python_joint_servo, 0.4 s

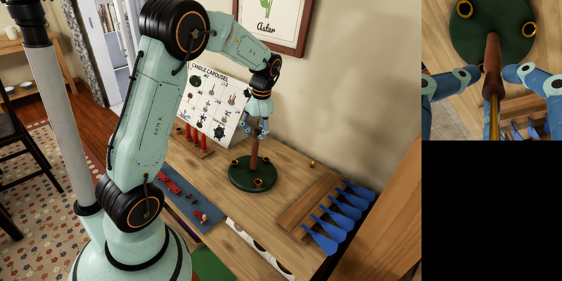R joints -2 16 101 0 57 51, 469 16 210, 0 1 -100, 64 -76 -1, 26, tips 0 -21 146, 18 10 147, -18 11 146. Torso joints 298. Base. Camera -120 -402 735, 52 59 -62, 74 -68 -2
arm.servo_j([-0.029, 0.277, 1.762, 0.008, 0.993, 0.895])
arm.gripper.move(0.026)
arm.move_thumb(0.000, -0.021, 0.146)
arm.move_index(0.018, 0.010, 0.147)
arm.move_middle(-0.018, 0.011, 0.146)
torso.move(0.298)
base.move(0.000, 0.000, 0.000)

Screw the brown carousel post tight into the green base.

arm.servo_j([-0.030, 0.276, 1.763, 0.007, 0.991, 0.017])
arm.gripper.move(0.020)
arm.move_thumb(0.000, -0.016, 0.146)
arm.move_index(0.014, 0.008, 0.147)
arm.move_middle(-0.014, 0.009, 0.146)
